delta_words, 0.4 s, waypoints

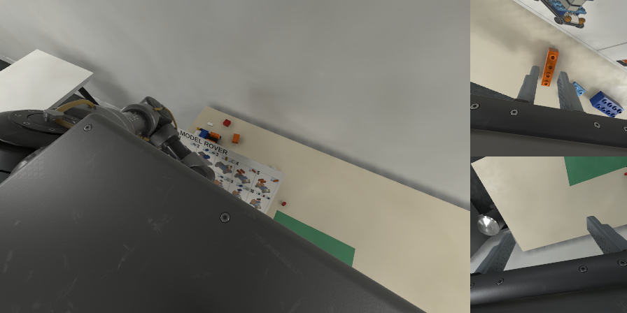R 568 281 -57, 0 100 0, -85 0 53, 110. L -127 784 148, 0 100 0, 98 0 -18, 29. Base. Head 32 62. Camera 830, 0 88 47, 100 0 0

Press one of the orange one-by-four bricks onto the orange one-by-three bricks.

R right 0 L down 8 tipaway 0 B500500500 E497500
